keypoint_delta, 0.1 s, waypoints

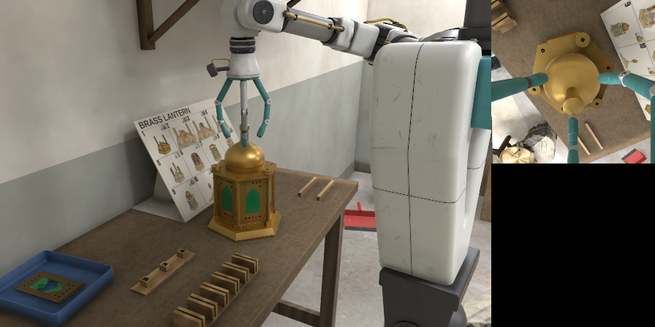R -6 268 956, 1 100 4, -3 -4 100, 79, tips 0 -46 199, 40 23 199, -39 23 199. Base. Camera 511, 0 33 94, 100 1 0

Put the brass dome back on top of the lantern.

R499455500502500495502500505t500500499i500500500m500500500 B500500500
